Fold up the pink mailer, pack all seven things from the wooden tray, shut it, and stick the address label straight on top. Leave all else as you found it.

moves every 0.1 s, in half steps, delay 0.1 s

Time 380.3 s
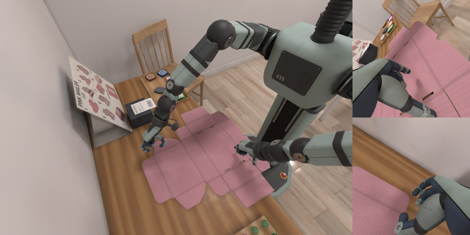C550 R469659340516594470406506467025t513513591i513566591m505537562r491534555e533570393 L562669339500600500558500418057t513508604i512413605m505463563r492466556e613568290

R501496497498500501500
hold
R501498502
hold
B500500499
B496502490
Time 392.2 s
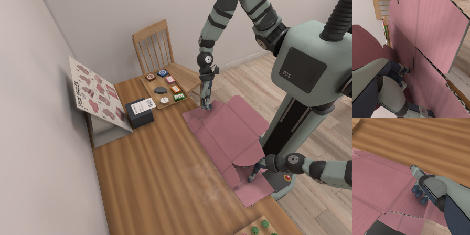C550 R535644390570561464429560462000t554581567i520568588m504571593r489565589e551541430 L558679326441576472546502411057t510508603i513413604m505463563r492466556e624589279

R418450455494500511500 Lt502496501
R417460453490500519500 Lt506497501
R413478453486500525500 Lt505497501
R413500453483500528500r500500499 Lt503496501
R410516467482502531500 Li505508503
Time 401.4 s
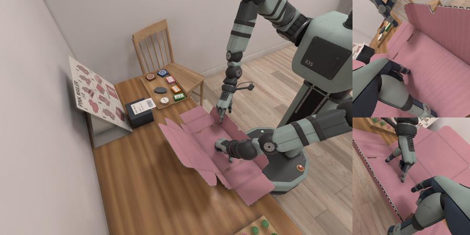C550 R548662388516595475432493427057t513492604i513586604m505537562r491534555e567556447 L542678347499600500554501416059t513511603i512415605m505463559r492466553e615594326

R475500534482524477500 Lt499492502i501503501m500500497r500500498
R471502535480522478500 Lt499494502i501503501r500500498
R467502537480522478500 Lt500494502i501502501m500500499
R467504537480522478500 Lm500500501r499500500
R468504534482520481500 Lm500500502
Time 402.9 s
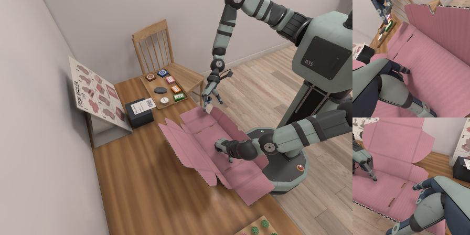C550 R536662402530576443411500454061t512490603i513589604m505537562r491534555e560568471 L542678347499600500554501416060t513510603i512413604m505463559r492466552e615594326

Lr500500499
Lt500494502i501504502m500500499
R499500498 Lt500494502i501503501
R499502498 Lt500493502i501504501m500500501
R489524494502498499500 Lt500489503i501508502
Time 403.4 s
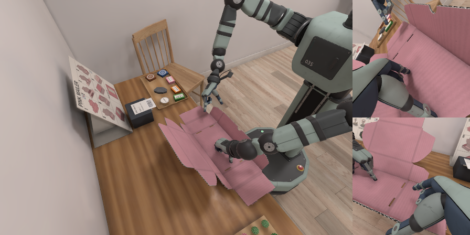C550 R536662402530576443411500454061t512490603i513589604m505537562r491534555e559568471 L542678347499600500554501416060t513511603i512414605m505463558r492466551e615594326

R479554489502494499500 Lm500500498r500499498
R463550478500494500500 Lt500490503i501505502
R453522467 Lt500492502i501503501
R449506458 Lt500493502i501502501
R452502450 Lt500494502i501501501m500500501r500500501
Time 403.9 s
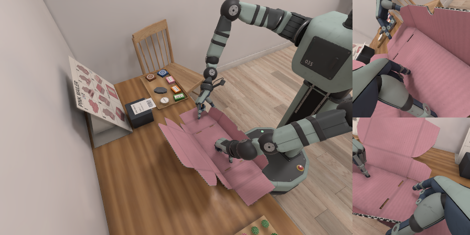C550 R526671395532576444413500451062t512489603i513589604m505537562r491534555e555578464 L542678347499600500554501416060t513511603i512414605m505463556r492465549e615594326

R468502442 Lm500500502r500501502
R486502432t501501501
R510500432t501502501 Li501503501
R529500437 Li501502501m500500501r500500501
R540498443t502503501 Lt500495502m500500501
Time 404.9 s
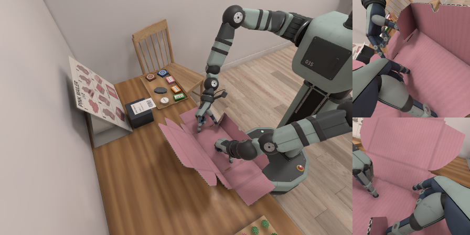C550 R525670381532577444413500451059t514491604i513589604m505537562r491534555e555580454 L542678347499600500554501416060t513511603i512413604m505463559r492466552e615593326

R434502578t499498500 Lt500485503i501513503m500500498r500500498
R426498568 Lt500480504i501517504
R416496533 Lt500485503i501513503m500500497
R415496491 Lt500489503i501509503m500500497r500500498
R456498459 Lt500490503i501506502r500500498
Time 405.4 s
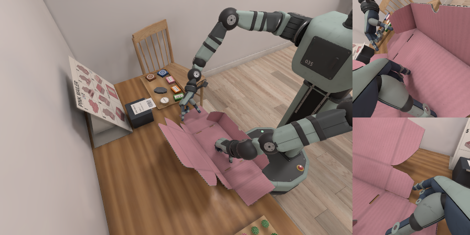C550 R503670392532576444413500451061t513489603i513589604m505537562r491534555e553588460 L542678347499600500554501416059t513511603i512416605m505463556r492466550e615594326

R511498451 Lt500491502i501504501m500500498
R547500473 Lt500493502i501503501m500499499r500499499
R562500505 Lt500494502i501502501m500500501r500499500
R567504517 Lm500500502r500500501
R570508509i501495502 Li501502501m500500503r500500502
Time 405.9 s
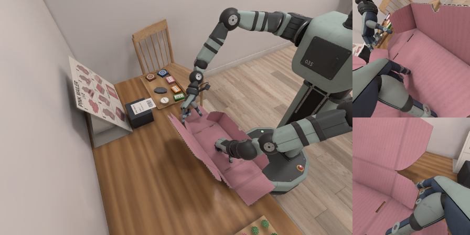C550 R514669390531577444413500451062t513489603i512592603m505537562r491534555e554582459 L542678347499600500554501416059t513511603i512414605m505463556r492465549e615594326

R562502488i501496502 Lt500495502i501502501
R558500468 Li501501500m500500502r500500502
R550500452i500497501 Lt500496501r500501502
R540502443 Lm500500502r500501502
R527502438
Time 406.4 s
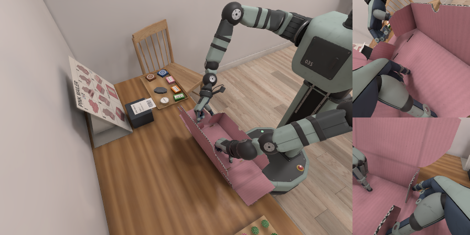C550 R529670380532577444413500451060t512489603i512586605m505537562r491534555e556578454 L542678347499600500554501416060t513512603i512414605m505463559r492466552e615594326

R513502439i501501500 Lt500494502
R493502481 Lt500495502
R475502534t501506501i500499500
R463498570501500504500t500508501i499495500 Lt500494502i501501501
R463494581504496509500t500510497i499492496
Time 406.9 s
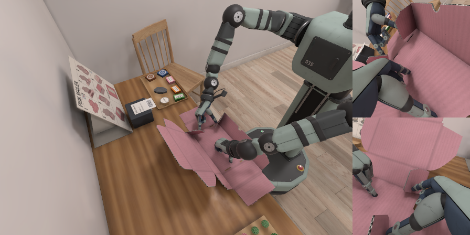C550 R525670382531577444413499451053t513494604i513584605m505537562r491534555e556578454 L542678347499600500554501416060t513511603i512414605m505463559r492466553e615594326

R472494576509492518500t500511490i500490491 Li501502501
R481498566512490525500t500511488i500490488 Lt500492502i501506502m500500499r500500499
R489502554514490529500t500509490i500492491 Li501505502m500500498r500499498
R494504545512490530500t500509499i501491498m500500499r500500499 Lt500490503i501507502m500500497
R501504540512490530500t500500499i500501499m500499500r500500501 Lt500489503i501508502r500500498
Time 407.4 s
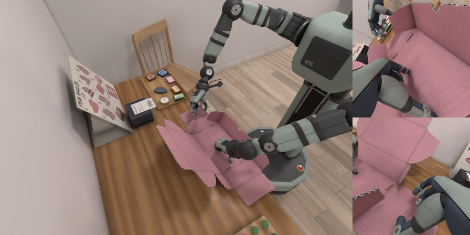C550 R520670400516588455419485443030t513510593i513568593m505537562r491534555e557574461 L542678347499600500554501416060t513511603i512414605m505463558r492465551e615594326

R506504536511490532500t500501498i500500498r500500501 Lt500491503i501506502m500500497r500499498
R509504533509492533500t500506498i500495498m500500499r500500499 Lt500492502i501504501
R511504534507492534500t500498499i500502499m500501500r500500499 Lt500494502i501502501m500500499
R516504535504492533500t500500499i500500499r501500500 Lt500495502i501502501m500500502r500501501
R519506531504492533500t500497499i500502499m500500501r500500501 Li501501501m500500503r500501502
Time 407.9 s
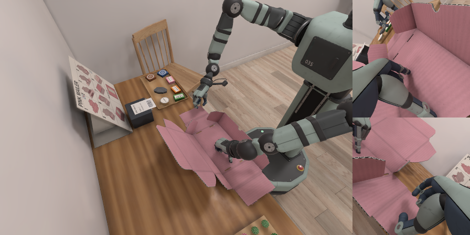C550 R523670411488592462433465434028t513511591i513568592m505537562r492534555e557574466 L542678347499600500554501416060t513511603i512414605m505463556r492465550e615594326

R518506525504494531500 Lt500496501r500501503
R514506520503496525500 Li501501500m500500502
R509504512501496514500 Lm500500502r500500502
R503502503
hold
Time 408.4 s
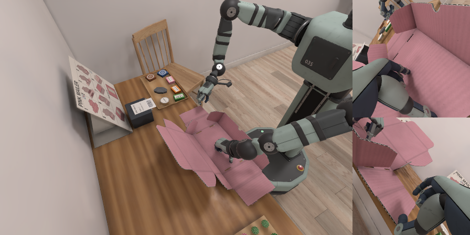C550 R525671415476590463442456432029t513511591i513567591m505537562r492534556e556578470 L542678347499600500554501416061t513512603i512414605m505463559r492465553e615594326

hold
R508530482500502504500 Lm500500501
R515556466501504508500 Lt500495502i501500500r500501501
R507556463501504508500
R492536464500502506500
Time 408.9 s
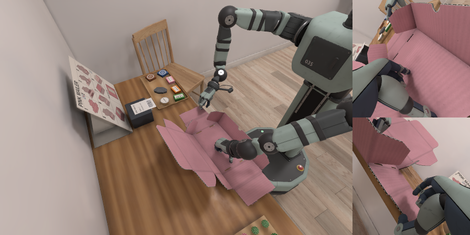C550 R526680410471589464442454433029t513511591i513567591m505537562r492534556e554588465 L542678347499600500554501416060t513512603i512414605m505463560r492466554e615594326

R478516466501500504500 Li501501501
R472498468503494501500 Lt500494502
R482476475504484499500 Li501502501m500500499r500499499
R499462486505474496500 Lt500492503i501506502
R505458490505468496500t499502499 Lt500487503i501510503m500500497r500500498
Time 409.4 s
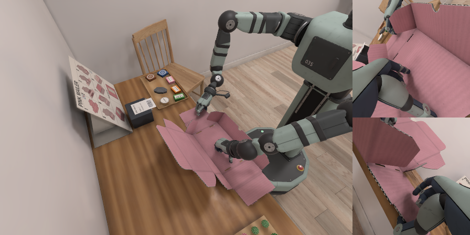C550 R523678403475590463450456426030t514509591i513567591m505537562r492534556e554585461 L542678347499600500554501416060t513511603i512413604m505463560r492466553e615594326

R507462491507464497500 Lt500488503r500500498
R508466493507464497500 Lt500491503i501507502m500500497r500500498
R506466493507464497500t498502499 Lt500494503i501505502m500500497r500500498
R505466491509464496500 Lt500495502i501504501m500500499r500499498
R509464490509464496500t498502499 Li502503501m500500501r500499500
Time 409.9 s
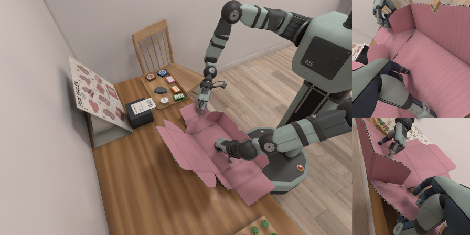C550 R525668401491593464478463410028t514511591i513567591m505537562r492534556e556576459 L542678347499600500554501416060t513511603i511414604m505463556r492465550e615594326

R510464487512464497500 Lt500495502i502502501m500500502r500500501
R510462483513464499500t498501499 Li502501501m500500503r500501502
R515462477515464500500 Lt500496501r500501502
R518464474517466500500 Li503501501m500500502r500500502
R521464470517468500500 Lt500495501i503503501
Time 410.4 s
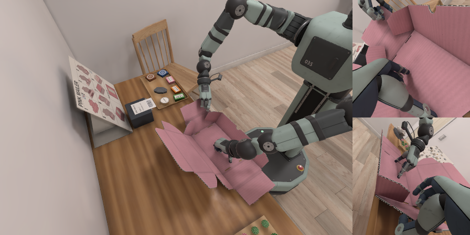C550 R529661397500597474505474404028t512511591i513567591m505537562r492534556e559569452 L541678347499600499555500416060t513511603i509413604m505463559r492466552e614593326

R521466466518466502500t500501499 Lt499490503i503507503
R524466456520466503500 Lt499492502i503506502m500500498r500500498
R530468445520468503500 Lt500494502i503505502
R532474434521472505500 Lt500495502i503504502m500500499r500500499
R532480427522474506500t501500499
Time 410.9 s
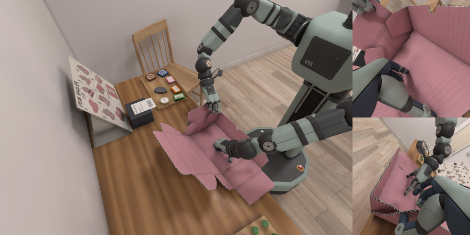C550 R536653385502600492534492406027t512512590i513567591m505537562r492534556e565563438 L542678347499600499555500416060t513510603i509412604m505463558r492466551e614593326

R527492431520482507500 Lt500496501i503503501m500500501r500500501
R520502443516488509500t501499500 Lt500490503i503509503
R511504468510494505500 Lt500482504i503517504m500500499r500500499
R502500493503500501500 Li503515504m500500497r500500498
R483494528495512498500 Lt500487503i503511503
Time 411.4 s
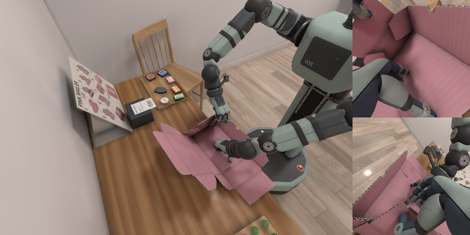C550 R540652374498600505543505410028t513511590i513567591m505537562r492534556e570564428 L542678347499600500554500416057t513508604i510416605m505463557r492466551e614593326

R467490558490522495500t500498500i500502500 Lt500491502i503506502m500500498r500500498
R463492564488528496500t501494503i500505504 Lt500494502i503504502m500500498r500499498
R463494560488534496500t501489508i500507507 Lt500495501i502502501m500500499r500499499
R469494551488536498500t499484511i500510511 Lt500496501i502501501m500500501r500500501
R470494550487536499500t495486509i500508510 Lt500497501i502501501m500500503
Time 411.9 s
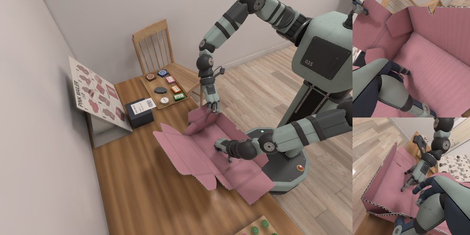C550 R531649389500600494517494402044t514500598i513576599m505537562r492534556e567559441 L542678347499600500554500416058t512509604i510415605m505463555r492465549e615593326

R474496549487536499500t501491506i500508507 Li502500500r500501503
R479498549488536496500t502496502i500507502 Lt500497501m500500503
R490500551490534495500t502498500i500507499 Lt500498501r500500502
R501504558490534497500 Li503501501m500500502r500500502
R505504562488536498500 Lm500500502
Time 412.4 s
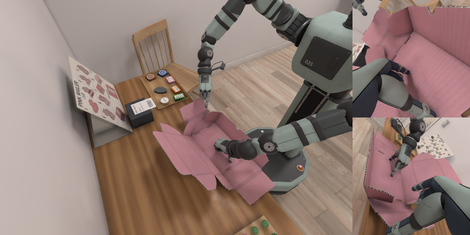C550 R527649404499598483483483403060t513490603i513588604m505537562r492534556e567554454 L542678347499600500554501416058t512509604i510414604m505463559r492466552e615593326

R505506562490536495500
R505506562490536495500 Li502500501r500500501
R506506560490536497500
R507510551490536497500e502502553 Lt500498501m500500501
R508518542488536498500e496510549
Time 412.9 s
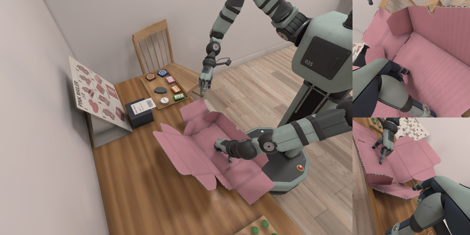C550 R529651420494596473451474417060t513490603i513589604m505537562r492534556e568552468 L542678347499600500554500416058t512510603i510414605m505463561r492466554e614593326

R511524528487536499500
R512530515487534499500
R512536504487534501500
R510538498487534501500
R510534498489530500500
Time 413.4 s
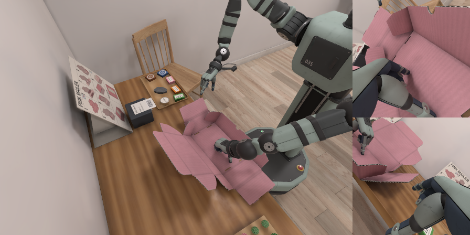C550 R531659424484592465427465441060t513490603i513589604m505537562r492534556e563562476 L542678347499600500554501416059t512510603i510414604m505463561r492466554e615594326

R508526499491524499500
R506516498494514500500
R501506497498506501500
hold
hold
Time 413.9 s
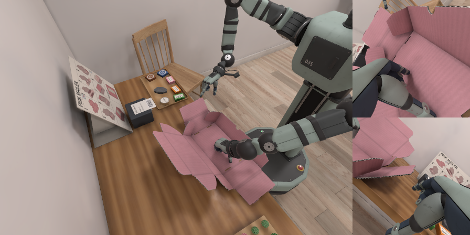C550 R532663424480591463421463452060t513490603i513589604m505537562r492534556e561568478 L542678347499600500554501416059t512510603i510414604m505463561r492466554e615594326

R501500497
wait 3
Rm500500501
Ri502501500m500501511r500499505
Ri504501500m499511529r499502524
Ri504500500m498536539r498527543
Ri503500500m499546530r498550540
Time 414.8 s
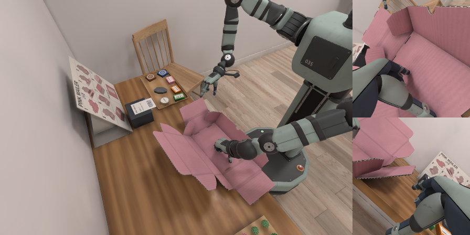C550 R532663424480591463421463452070t513490603i516588605m504556599r491544591e561568478 L542678347499600500554501416059t512510603i510414604m505463561r492466554e615594326

Rm500541514r499549522
Rm500523502r500529505
Rm500510500r500513499
Rr500508499
Rm500502500
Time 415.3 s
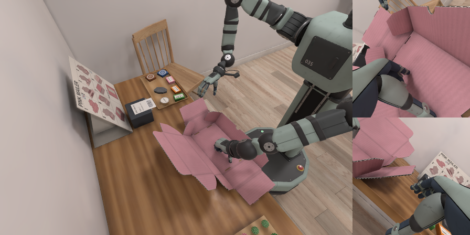C550 R532663424480591463421463452081t513490603i517586605m504589605r490588603e561568478 L542678347499600500554501416059t512510603i510414604m505463561r492466554e615594326

hold
hold
hold
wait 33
R495512476487498501500
R491524454475496501500
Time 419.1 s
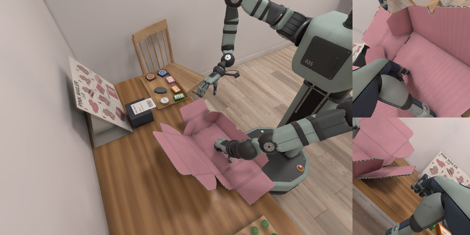C550 R532664422480589460421461453081t513490603i517588605m504590605r490590603e560571478 L542678347499600500554501416059t512510603i510414604m505463561r492466554e614594326

R491528445471496503500
R498522441469500504500
R514506437479506502500
R530488434492512501500
R544476431498520501500
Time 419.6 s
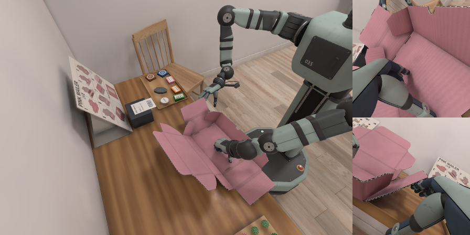C550 R535666404475579443420450466081t513490603i517588605m504590605r490590603e554588474 L542678347499600500554501416059t512510603i510414604m505463561r492466554e615594326

R547474434500524500500
R534476439500524500500
R515480447500520500500i501502499
R493488455501510502500
R475492465e501496525
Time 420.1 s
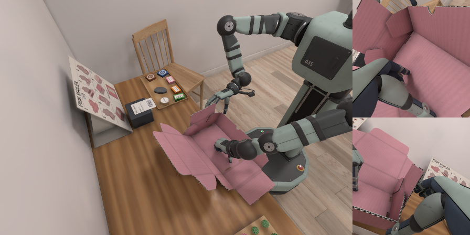C550 R539661391466579448416450479081t513490603i517587605m504590605r490590603e553592462 L542678347499600500554501416059t512510603i510414604m505463561r492466554e614594326

R467496470501498502500i501504499e501504547
R468498474501492502500e505508541
R482500475507480502500i502504499
R494500479513472499500
R501504480516468496500
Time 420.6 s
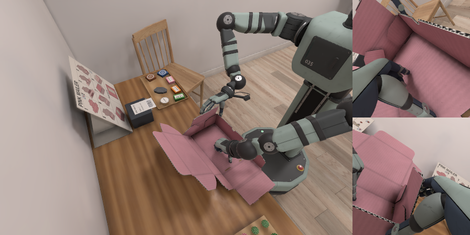C550 R533660384471580448420450467081t513488603i517591603m504590605r490590603e554591472 L542678347499600500554501416059t512510603i510414604m505463561r492466554e615594326

R502506478519468495500
R505508479520472492500t500502501i502500500
R505508481520480492500t500503501
R504506488513488495500i502500500
Rt501504501i503500500
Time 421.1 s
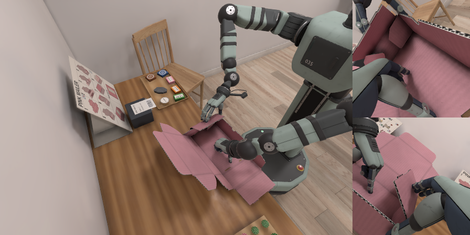C550 R534661381486589456426461445081t512488602i517590604m504590605r490590603e555584471 L542678347499600500554501416059t512510603i510414604m505463561r492466554e615594326

Rt501505501
Rt501505501i503499500
Rt501506501 L511522496
L511494489501494497500
Rt500505501 L511460479503486497500t501498501r500500501
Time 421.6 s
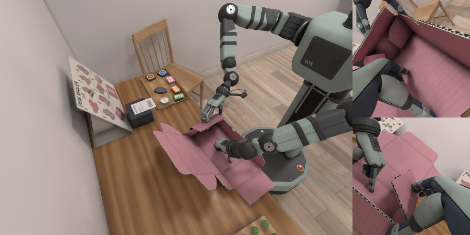C550 R533662381486589456426461445081t514491603i519590604m504590605r490590603e555584471 L543677345500600500557500418057t512508604i512415605m505463561r492466554e615592325

L511438463507478495500i502499500
Rt499502500i500498501 L515434457509470494500t501502500i501497499m500500501
L522450457512466493500t500503499i500496499r500500501
L522466457514466492500
Ri500497501 L523474454515468490500i500497499
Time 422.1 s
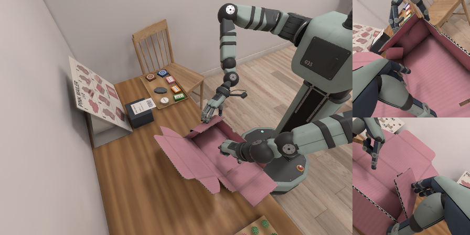C550 R534661381486589456427461444081t513493603i519591604m504590605r490590603e555583471 L546664335504599510576503435059t513510603i513412604m505463562r492466555e624583316

L523476454515468490500
Ri499496501 L523478454514468492500
L522480453514466492500e536502471
Ri499495501 L518480454514466492500e532512472
Ri499495502 L512482454517466493500e528510478
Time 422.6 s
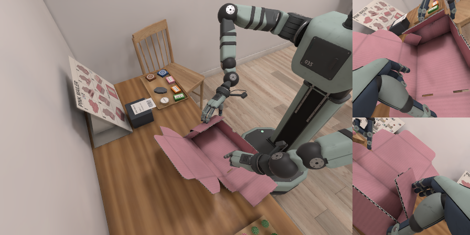C550 R534661381486589456427461444081t513493603i518591603m504590605r490590603e555583471 L551658323507596525593503463061t512511603i513411604m505463562r492466555e635582308

R503502501 L507486457516468496500e519512484
Ri500494502 L500486457516468496500
R503502501502500499500i500494502 L495490459516468498500
Ri500494502 L491490461515466500500
L487492462516466502500
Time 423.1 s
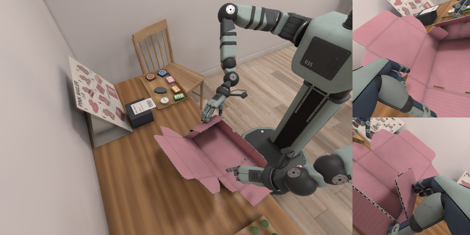C550 R534661380486589457426462444081t513493603i517590604m504590605r490590603e555583471 L550655312499591541600504493061t512511603i513411604m505463562r492466555e640585303

Ri500494502 L483494464517466504500
L480498465517466504500
Rt500501500i500494502 L476502466517468504500
L478502466517468504500
Ri501493502 L479502468515466505500
